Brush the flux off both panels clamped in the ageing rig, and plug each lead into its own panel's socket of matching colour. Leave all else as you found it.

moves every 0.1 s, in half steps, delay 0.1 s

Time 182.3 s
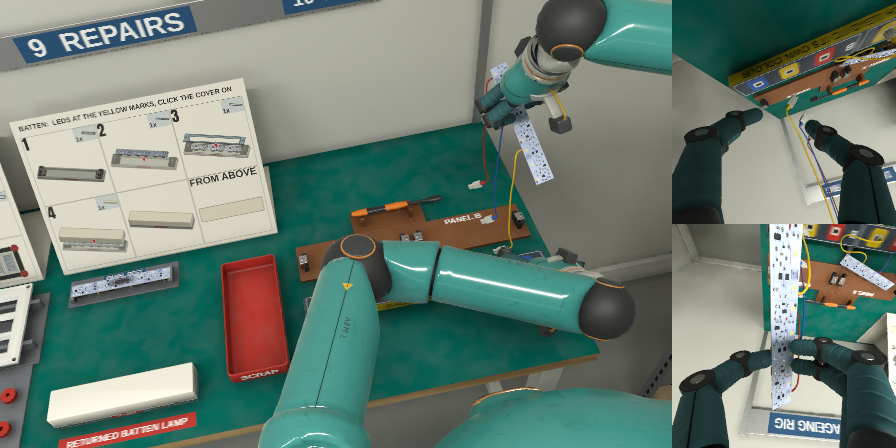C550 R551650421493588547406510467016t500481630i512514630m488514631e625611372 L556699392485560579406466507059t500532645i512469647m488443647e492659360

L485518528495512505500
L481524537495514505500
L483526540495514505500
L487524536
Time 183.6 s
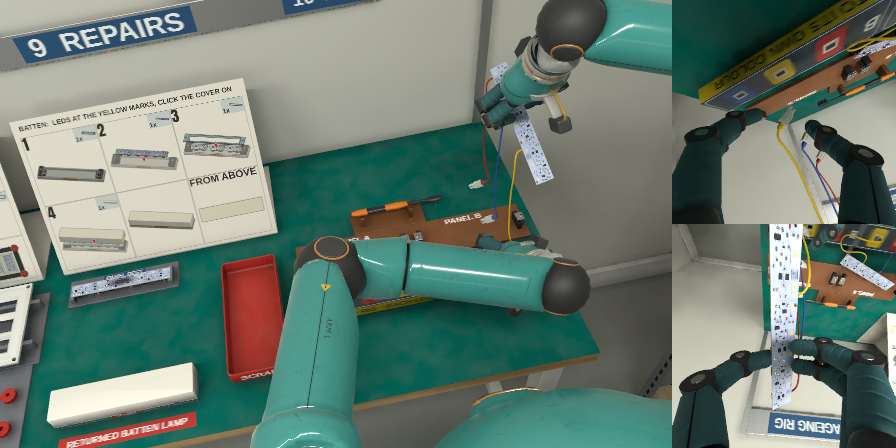C550 R551650421493588547406510467016t500481630i512514630m488514631e625611372 L551708404490562578409463519058t500531646i512470647m488443647e483660361

Lt500488497i500509498
Lt500488497i500509498
Lt500490497i500509497
Lt500491498i500509497
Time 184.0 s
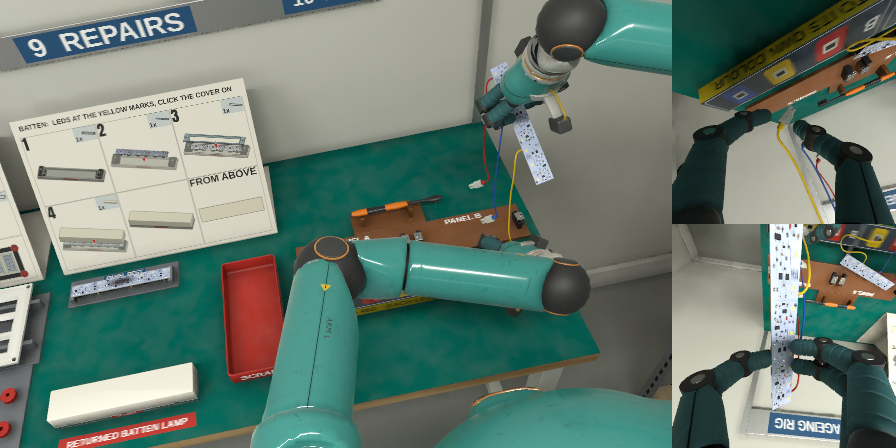C550 R551650421493588547406510467016t500481630i512514630m488514631e625611372 L551708404490562578409463519038t500517643i512480645m488443647e483660361

Lt500491498i500509497
Lt500492498i500509497
Lt500492498i500509496
hold
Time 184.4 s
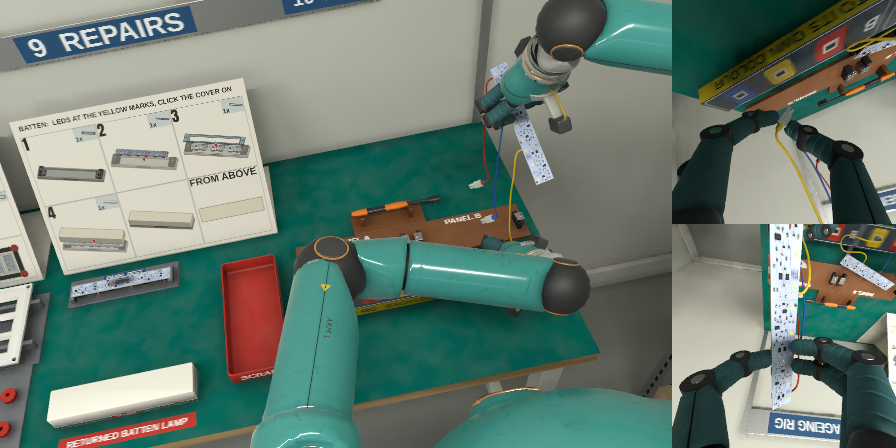C550 R551650421493588547406510467016t500481630i512514630m488514631e625611372 L551708404490562578409463519026t500508642i512487643m488443647e483660361

Lt500493499
hold
R498502500 L500502500501498496500
R498506500500498500500 L498502500502492490500t500493497
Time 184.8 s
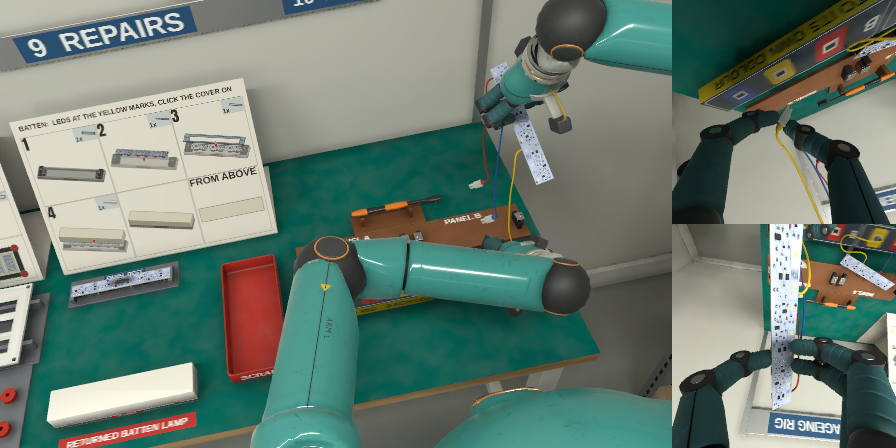C550 R551650421493588547406510467016t500481630i512514630m488514631e625611372 L551708404490562578409463519025t500507643i512487642m488443647e483660361

R496514501 L496504499501484484500
R494518501500498500500 L494504497500480478500
R490524500500496500500 L494506499501476474500
R488528500500494500500 L492506499501474472500
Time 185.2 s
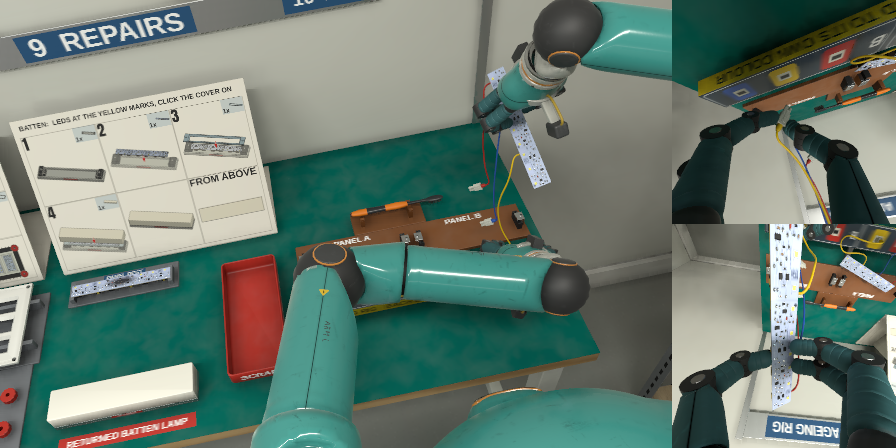C550 R550652421493588546406510466016t500481630i512514630m488514631e625612372 L550708404490563577404474509025t500507643i512487642m488443647e482663360

R486530500500494500500 L492506499501476472500
R486532500500494500500t500504498i500499500m500495496 L494504499501476472500
R488530500 L494506497501476472500
R492526501500496500500 L492506497501476474500
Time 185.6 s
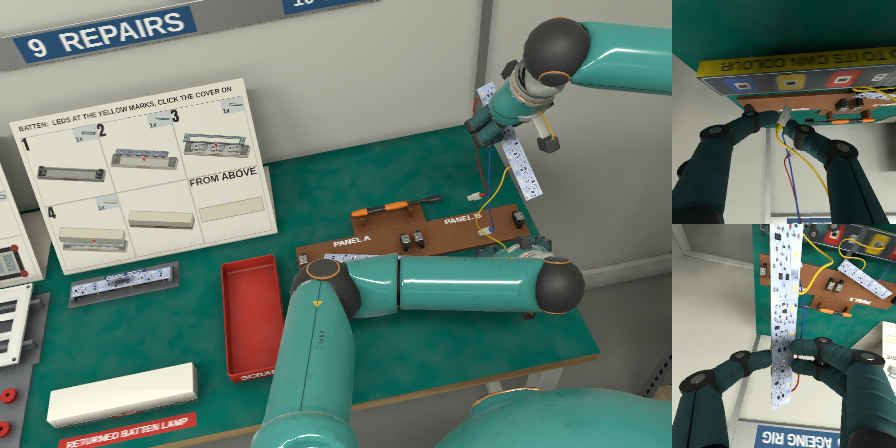C550 R547659421491588546408510462016t500481630i512514630m488514631e624616374 L549710404489565575401495489025t500507643i512487642m488443647e481669359

R492520501 L492504499501476474500
R494512501500498502500 L494506499501476472500e494520491
R496508501498498500500 L494506499501474472500
L492506499501474472500
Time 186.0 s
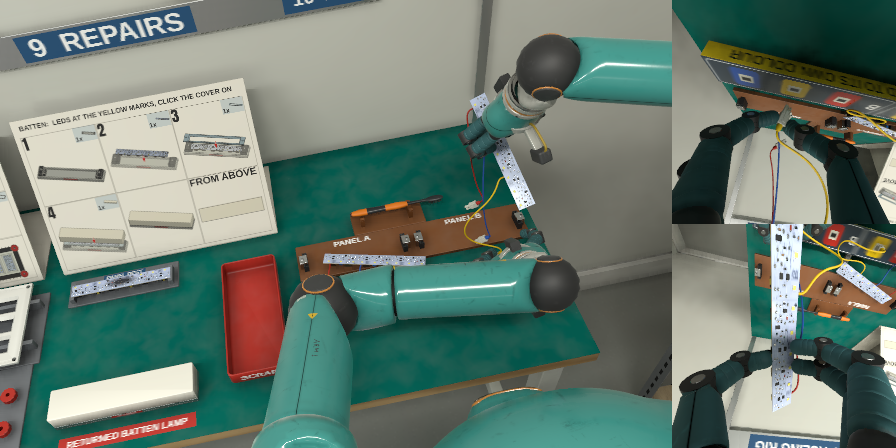C550 R545663421489588546409510460016t500481629i512514631m488515631e623618375 L547711403489567573406516471025t500507643i512487642m488443647e479675356

R500502500500500500500 L492506499501476474500
L492504499501476474500
L494504499500478476500
L496504499501484482500
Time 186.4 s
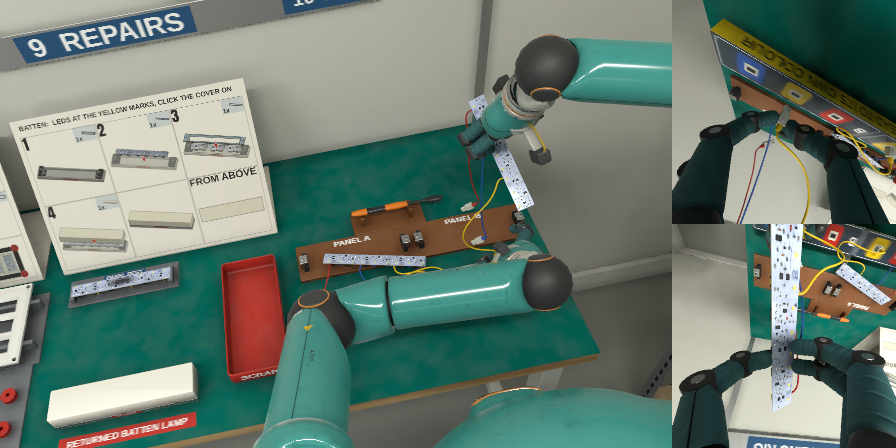C550 R545664421490588545409510460016t500481629i512514631m488515631e623618375 L546712403489569571419535454025t500507643i512487642m488443647e478680354

L498502500502492490500
hold
L500500500
L500500500500500500500
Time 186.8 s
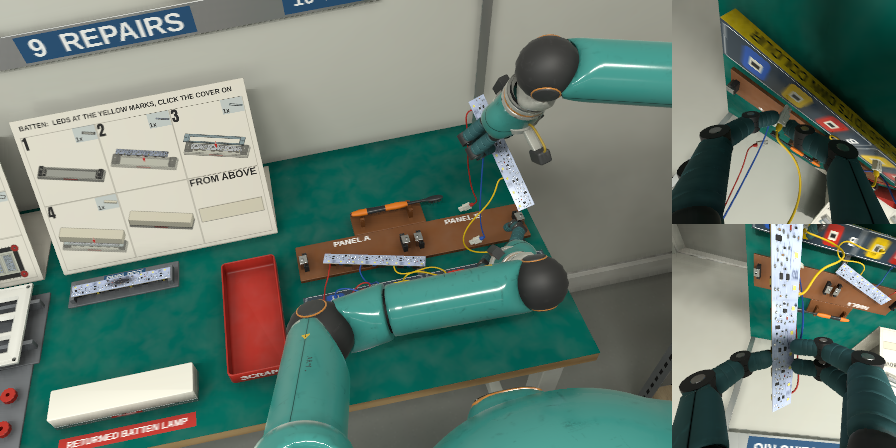C550 R545664421490588545409510460016t500481629i512514631m488515631e623618375 L545713403490570571426543448025t500507643i512487642m488443647e477683352

hold
hold
hold
hold
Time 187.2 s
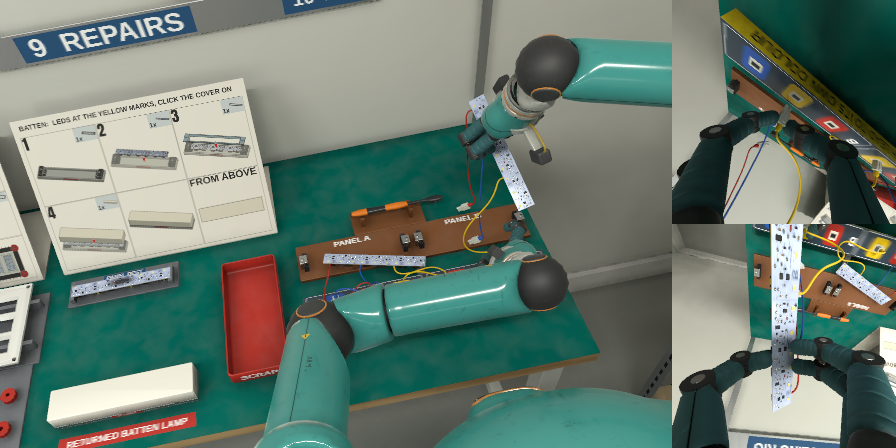C550 R545664421490588545409510460016t500481629i512514631m488515631e623618375 L545713403490570571426543448025t500507643i512487642m488443647e477683352

hold
hold
L500502498500500502500
L502510498500498510500
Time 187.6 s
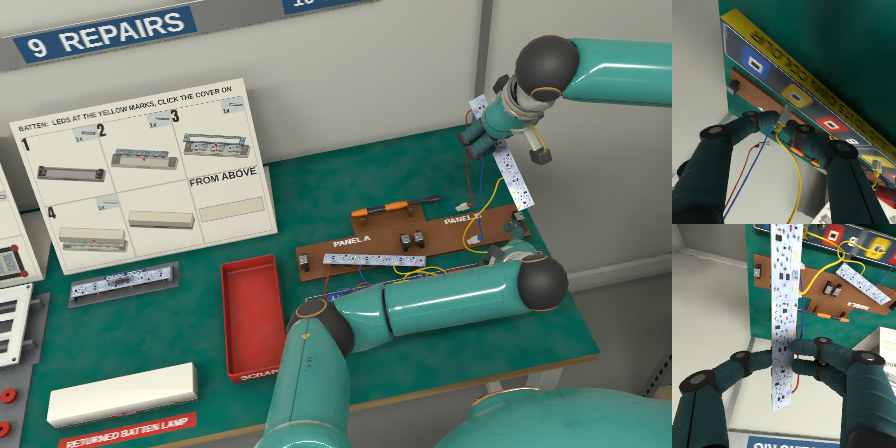C550 R545664421490588545409510460016t500481629i512514631m488515631e623618375 L545713403490570571426543448025t500507643i512487642m488443647e477683352

L504516499501498516500
L502514498500498512500
L500512498
L500510500
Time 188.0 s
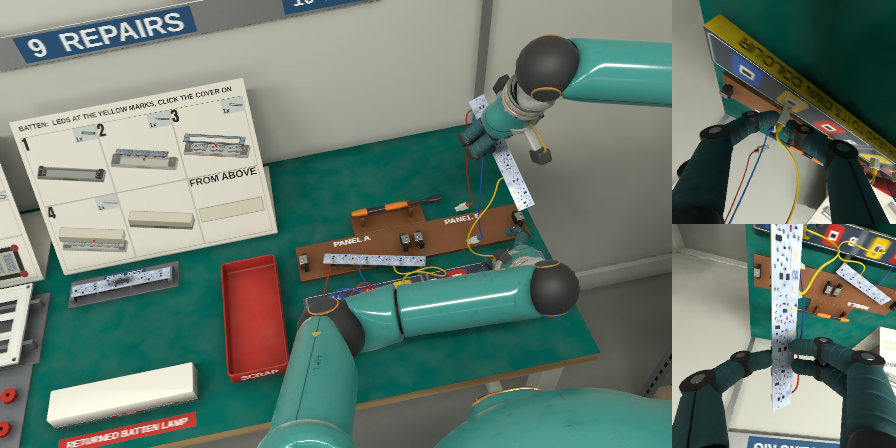C550 R545664421490588545409510460016t500481629i512514631m488515631e623618375 L545715402483569571423536447025t500507643i512487642m488443647e481683352

L500510500
L500508500
L498508500
hold
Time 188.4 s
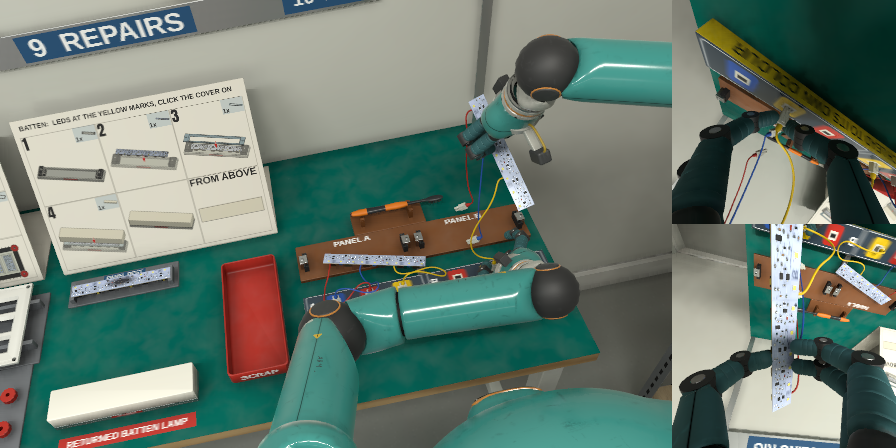C550 R545664421490588545409510460016t500481629i512514631m488515631e623618375 L545717402483569571423536447025t500507643i512487642m488443647e481683352

hold
hold
L500506500
L500508500
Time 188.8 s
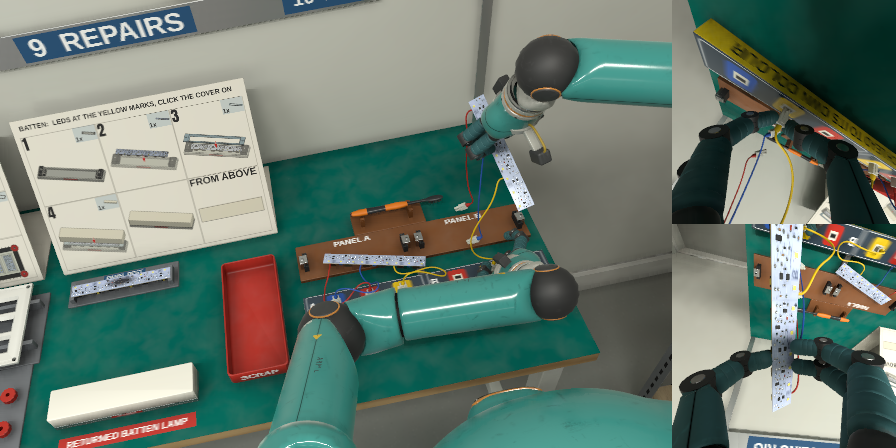C550 R545664421490588545409510460016t500481629i512514631m488515631e623618375 L545717402483568571423536447025t500506643i512486642m488443647e481684352

L500510500
L500512500
L500514500
L502516500
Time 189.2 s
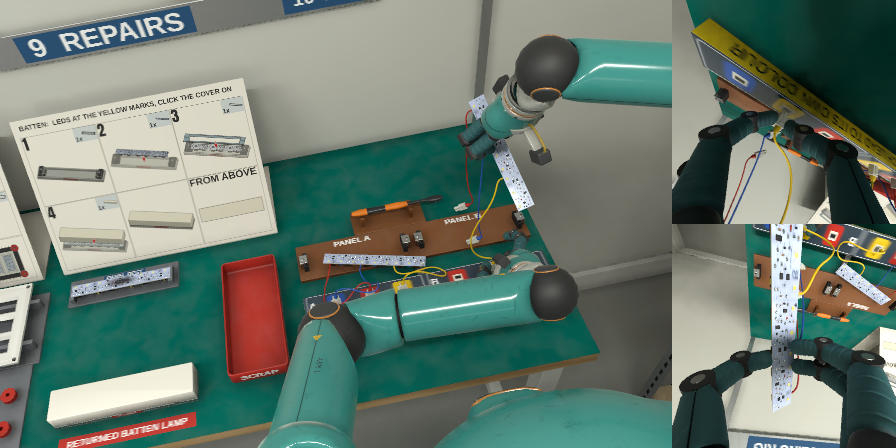C550 R545664421490588545409510460016t500481629i512514631m488515631e623618375 L545718402483568571423536447024t500506642i512486642m488443647e481684352

L502510500
hold
hold
L500506500
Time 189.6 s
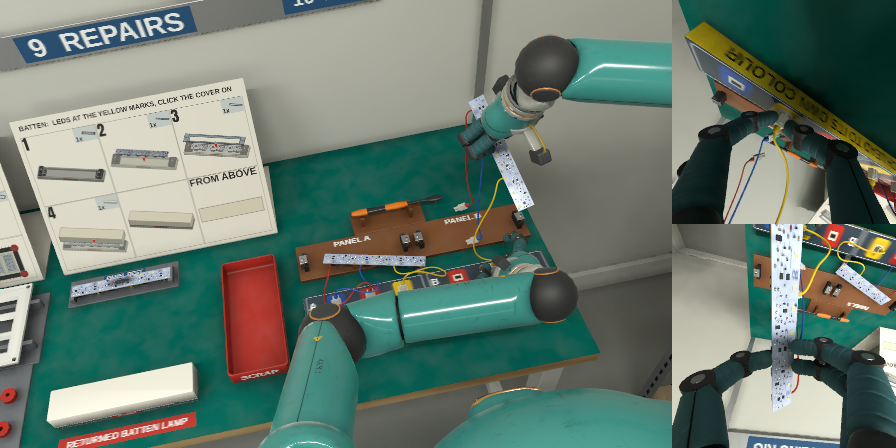C550 R545664421490588545409510460016t500481629i512514631m488515631e623618375 L545719402483568571423536447024t500506642i512486642m488443647e481685351

L500508500
hold
L500510498
hold
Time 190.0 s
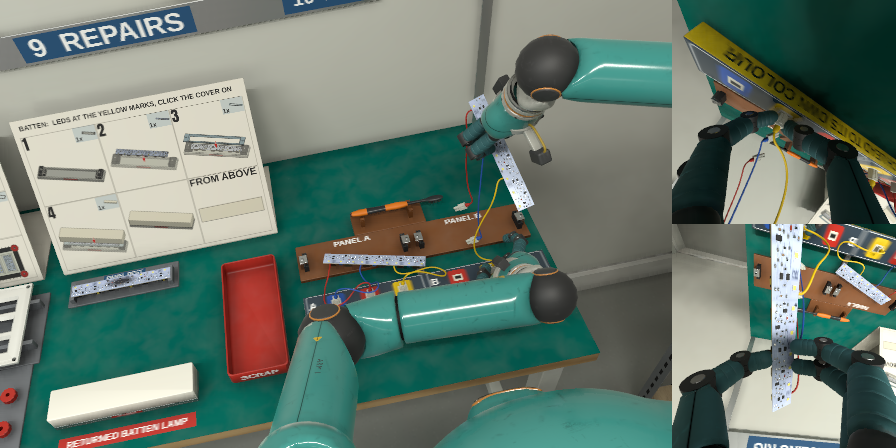C550 R545664421490588546409510460016t500481629i512514631m488515631e623618375 L545719402483568571423536447024t500505642i512486642m488443647e481685351

hold
L502506500t500497499i500508497
L500502500t500499500i500503499
Rt500503499m500494496 L500498500t500501500i500499500m500499500
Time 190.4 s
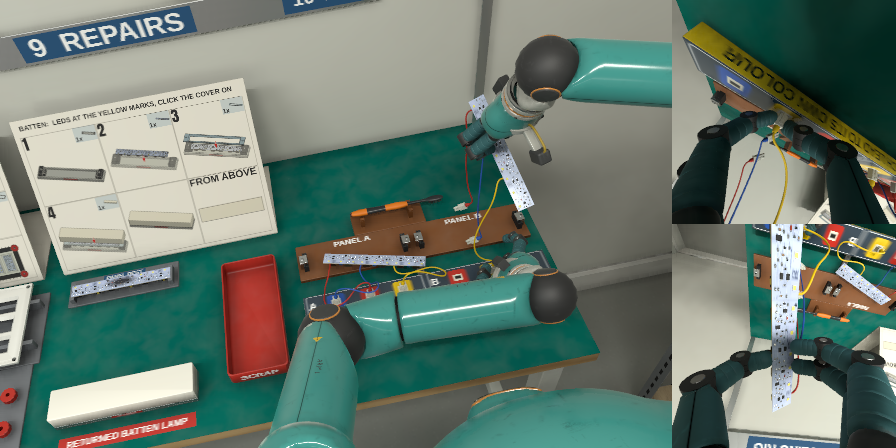C550 R545664421490588545409510460016t500481629i512514631m488515631e623618375 L545719402483568571423536447024t500505642i512485642m488443647e481685351

L500496500t500502500i500498500m500497500
L500492500m500499500
L500490498m500502500
R506500499 L504490491m500505500
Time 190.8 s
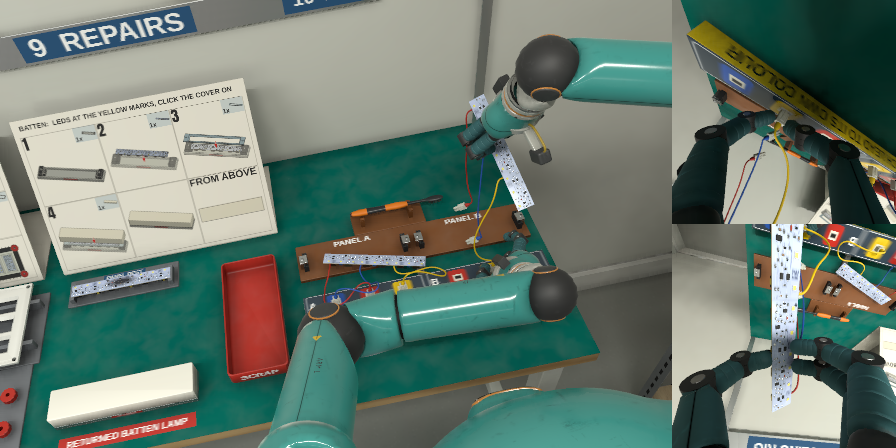C550 R545664421490588545409510460016t500481629i512514631m488515631e623618375 L545718402483569571423536447028t500507643i512483643m488442647e481684352

R513500498502502500500 L505492481m500507500e504494503
R519498497502502502500 L508490467m500507500
R525498496502504502500 L512486455t500510502i500494502m500507500
R532496493504506503500 L521486439t500520503i500491503m500506500
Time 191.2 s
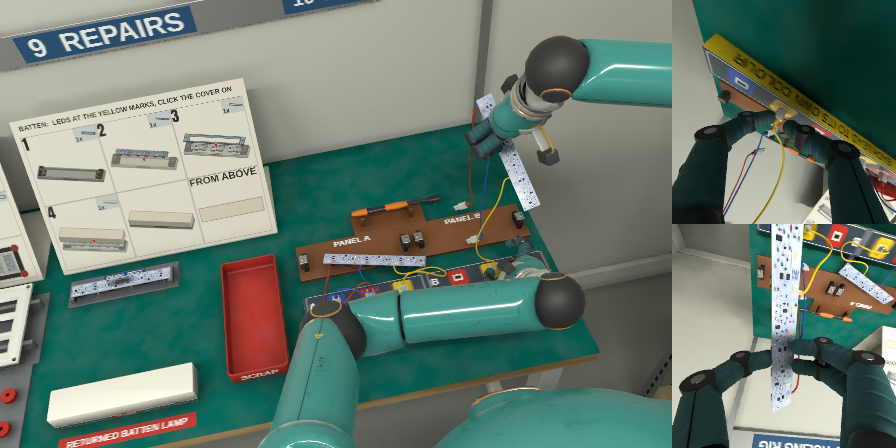C550 R548663421489588547408510461016t500481629i512514631m488515631e625618374 L546716397483569571423536447024t500507642i512483643m488449647e481684352

R536494490505506505500 L526484432500502502500t500519502i500491503m500506499e531502497
R541496487505506505500 L523488449500508512500t500514501i500494502m500506499e530478512
R544496481507506505500 L521494475500516522500i500496502m500507500e525462519
R541498475507506505500 L516498491499522526500i500498501m500507501e522464516
